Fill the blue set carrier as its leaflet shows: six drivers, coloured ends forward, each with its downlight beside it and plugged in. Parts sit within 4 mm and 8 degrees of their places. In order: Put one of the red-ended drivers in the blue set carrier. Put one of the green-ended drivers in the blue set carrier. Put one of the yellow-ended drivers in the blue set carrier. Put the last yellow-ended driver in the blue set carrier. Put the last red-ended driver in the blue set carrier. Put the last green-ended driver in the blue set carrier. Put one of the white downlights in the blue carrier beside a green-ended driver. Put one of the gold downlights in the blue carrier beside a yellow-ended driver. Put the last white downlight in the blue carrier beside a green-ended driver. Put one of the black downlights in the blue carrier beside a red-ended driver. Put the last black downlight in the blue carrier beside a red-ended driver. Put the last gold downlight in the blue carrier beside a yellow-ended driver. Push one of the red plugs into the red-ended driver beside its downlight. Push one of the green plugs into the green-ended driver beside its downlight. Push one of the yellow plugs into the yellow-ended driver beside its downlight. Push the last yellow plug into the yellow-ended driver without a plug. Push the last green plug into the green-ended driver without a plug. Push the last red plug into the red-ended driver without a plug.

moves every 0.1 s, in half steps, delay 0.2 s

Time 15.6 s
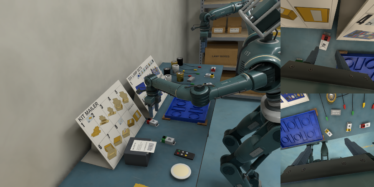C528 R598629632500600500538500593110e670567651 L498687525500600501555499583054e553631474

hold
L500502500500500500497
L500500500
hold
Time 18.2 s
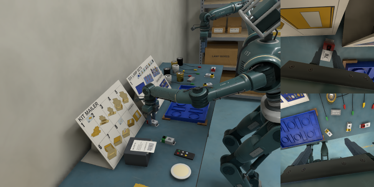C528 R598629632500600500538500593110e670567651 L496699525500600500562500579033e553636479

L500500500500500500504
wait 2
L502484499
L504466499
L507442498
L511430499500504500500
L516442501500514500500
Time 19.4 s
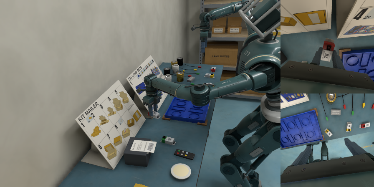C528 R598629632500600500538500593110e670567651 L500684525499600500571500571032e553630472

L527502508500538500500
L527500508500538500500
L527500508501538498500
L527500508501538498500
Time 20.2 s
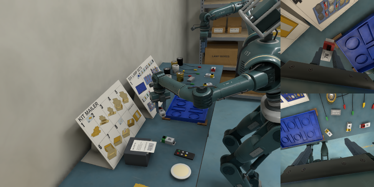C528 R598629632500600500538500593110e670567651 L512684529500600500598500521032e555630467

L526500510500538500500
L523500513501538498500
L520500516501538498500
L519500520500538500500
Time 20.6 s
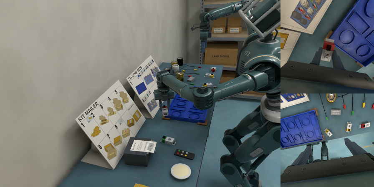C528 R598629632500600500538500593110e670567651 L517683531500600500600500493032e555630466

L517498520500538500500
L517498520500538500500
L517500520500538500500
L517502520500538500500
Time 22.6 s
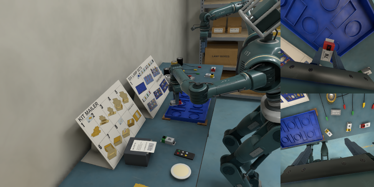C528 R598629632500600500538500593110e670567650 L536683552500600500508500400032e552630478

L511520518500538500500
L510534517500536500500
L508542515500534500500
L505536512500528500500
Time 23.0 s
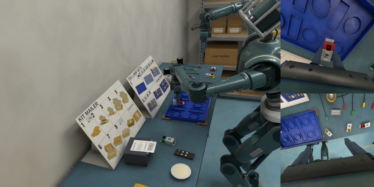C528 R598629632500600500538500593110e670567650 L539685555500600500483500402032e552631481

L504524509500520500500
L503512505500510500500
hold
L500500500
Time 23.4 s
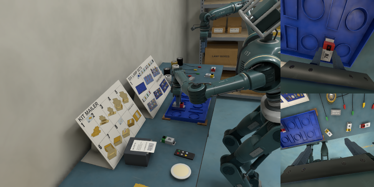C528 R598629632500600500538500593110e670567650 L541693558500600499462499408032e553634484

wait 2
L500504500
L500508500
L500514500
L500516500502500501500
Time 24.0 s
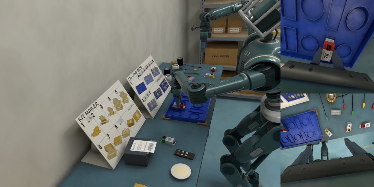C528 R598629632500600500538500593110e670567651 L541694558500600500462500408032e553634484

L500516500
L500516500
L500512500
L500508500
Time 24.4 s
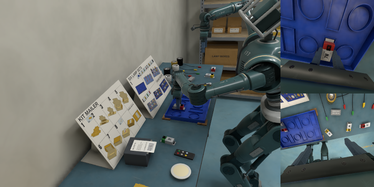C528 R598629632500600500538500593110e670567651 L541697558500600500462500408032e553636484

hold
hold
hold
L500504500500500500514
L500504500500500500507
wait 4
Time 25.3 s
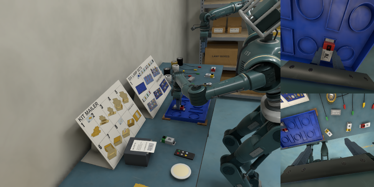C528 R598629632500600500538500593110e670567651 L541698558500600500462500408032e553636484

hold
hold
L500486500
L500470500
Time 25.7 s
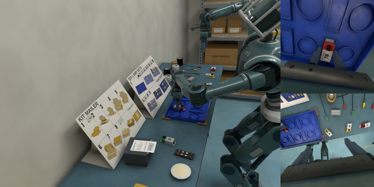C528 R598629632500600500538500593110e670567651 L541699558500600500462500408039e553636484

L499450496
L498440487500500500505
L490446464500502500500
L480466440500504500500
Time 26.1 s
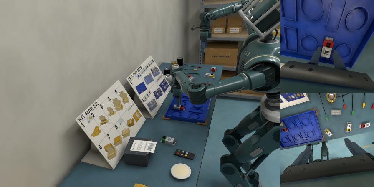C528 R598629632500600500538500593110e670567651 L541689557500600501462500408041e552632482

L471484419500504500500
L468494408498504499500
L467498405498506499500
L466500403498506499505
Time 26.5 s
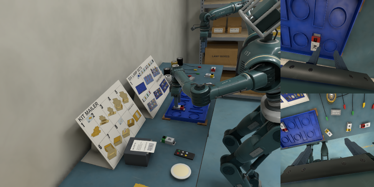C528 R598629632500600500538500593110e670567651 L536685544499600501459500409044e553629472

L468500403500504500500
L466500403500504500500
L466500403500504500500
L468500403498504499504
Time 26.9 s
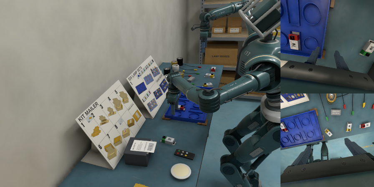C528 R598629632500600500538500593110e670567651 L529684523499600500456500410049e558628456

L468500403498506499500
L466500403
L467502405500504500500
L469506412500504500500
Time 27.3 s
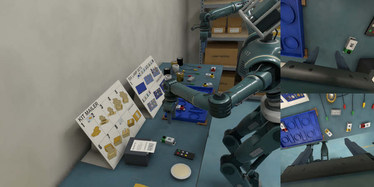C528 R598629632500600500538500593110e670567651 L521684500500600500452500412053e567626440

L475516428
L480526446498502499506
L486526463
L490518476
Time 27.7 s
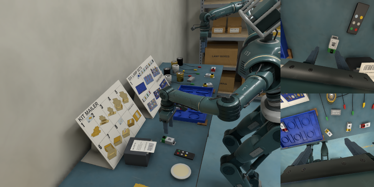C528 R598629632500600500538500593110e670567651 L516687484500600500450500413053e572626435

L495510488
hold
L499500502500500500497
hold
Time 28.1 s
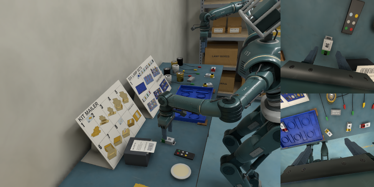C528 R598629632500600500538500593110e670567651 L514690481500600499450500413059e572627434

hold
hold
L502508501
L502518501500500500495
L502530501
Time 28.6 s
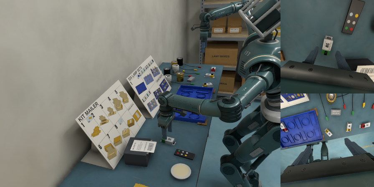C528 R598629632500600500538500593110e670567650 L514691481500600500450500413056e572627434

L501538502499498502497e497504503
L501536502
L501522502
L502512501
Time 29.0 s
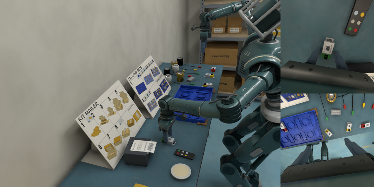C528 R598629632500600500538500593110e670567650 L515697482500600499451499413048e572628435

hold
hold
hold
L500500500500500500495
hold
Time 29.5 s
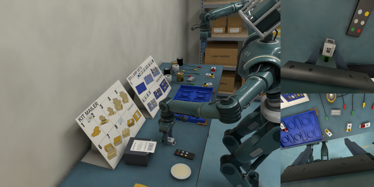C528 R598629632500600500538500593110e670567650 L515699482500600499451499413048e572628435

L500500500500500500495
hold
L500500500500500500495
hold
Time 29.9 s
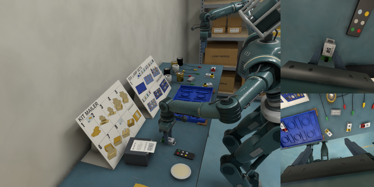C528 R598629632500600500538500593110e670567650 L515699482500600499451499413039e572628435

L500500500500500500495
hold
hold
hold
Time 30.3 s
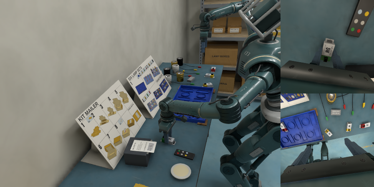C528 R598629632500600500538500593110e670567650 L515699482500600499451499413032e572628435

L500500500500500500495
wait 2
L500484500500496500500
L501466502500492500500
L503444505500486500500
L505432510501480498500
L510440517501474498500
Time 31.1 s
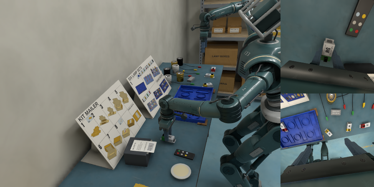C528 R598629632500600500538500593110e670567650 L515694482500600499454499411032e572627435

L515460527500468500500
L522482533500466500500
L525496536500464500500
L526502539500462500500
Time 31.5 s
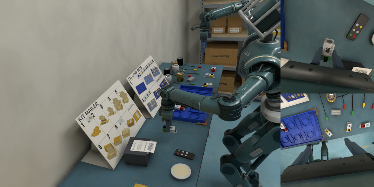C528 R598629632500600500538500593110e670567650 L518683487500600499477499403032e572625434

L526500541500462500500
L528498541502464499500
L528498539502464499500
L526500539500462500500
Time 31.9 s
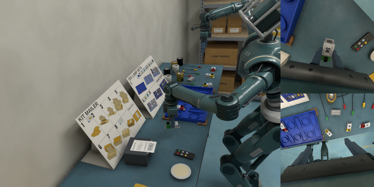C528 R598629632500600500538500593110e670567650 L524683496500600500504500400032e570626436

L524500538500462500500e487496515
L526500541500462500500
L526500541500462500500
L528502539500462500500
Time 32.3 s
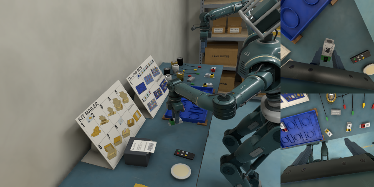C528 R598629632500600500538500593110e670567650 L529683504500600500531500405032e568625439

L526500541501462498500
L524500538501464498500
L526500541500462500500
L526500539502462501500
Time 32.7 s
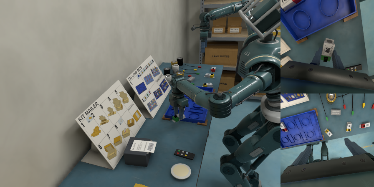C528 R598629632500600500538500593110e670567650 L535683512501600500556499417032e565627444

L526500539502462501500
L528500539500462500500
L526500539500464500500
L526498541500464500500
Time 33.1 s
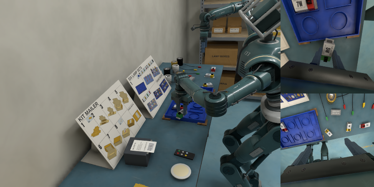C528 R598629632500600500538500593110e670567650 L540683521500600500577500436032e562628448

L526498539500462500500
L528500539500462500500
L526502539500462500500
L526500541500462500500e486502535
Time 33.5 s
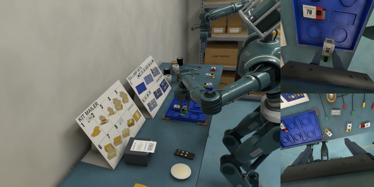C528 R598629632500600500538500593110e670567650 L546683529500600500591500459032e559629455

L526500539500462500500
L526500539500464500500
L526500539500464500500
L526498539500462500500
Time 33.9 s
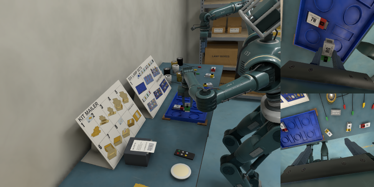C528 R598629632500600500538500593110e670567650 L551683536500600500598500482032e557630461

L526500539500462500500
L526500539502462499500
L526500539502464499500
L526500539500464500500
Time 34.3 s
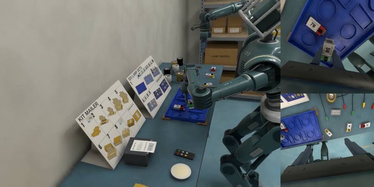C528 R598629632500600500538500593110e670567650 L557683546500600501599500513032e554632471

L526500541500462500500
L526500541500462500500e494500544
L526500539500462500500
L526500539500462500500
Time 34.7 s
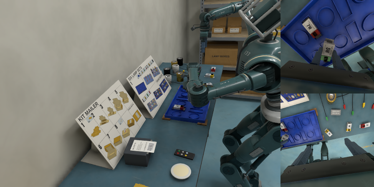C528 R598629632500600500538500593110e670567650 L563683554500600501592500540032e553633480

L526498539500464500500
L526500539500464500500
L526500539500462500500
L526500541500462500500
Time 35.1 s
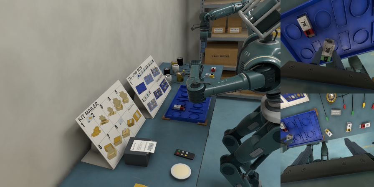C528 R598629632500600500538500593110e670567650 L569683562500600500578500563032e553634489

L526500541500462500500
L524506538502464501500
L523516536502466501500
L520530531500470500500
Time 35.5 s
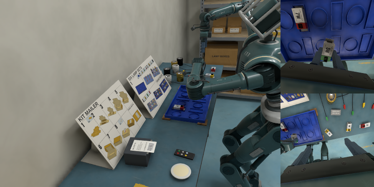C528 R598629632500600500538500593110e670567650 L573684570500600500560500580032e553635497

L519542526500474500500
L515540519500482500500
L511528512500488500500
L505514506
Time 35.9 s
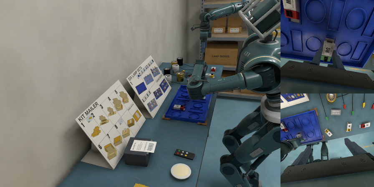C528 R598629632500600500538500593110e670567650 L578691576500600500541500591032e556640505

hold
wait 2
L500502500
L499506502
L499514502
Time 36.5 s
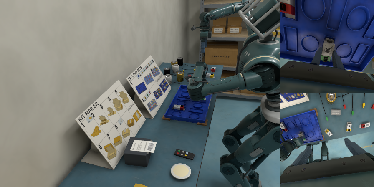C528 R598629632500600500538500593110e670567650 L579693577500600500539500592032e557641506

L499516502502500499500
L500518500
L500516500
L500512500
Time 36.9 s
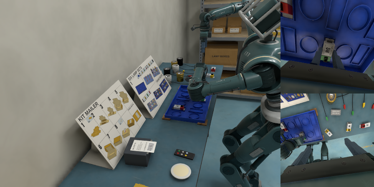C528 R598629632500600500538500593110e670567650 L579696578500600501539499592032e557643505

hold
L500502500
hold
hold
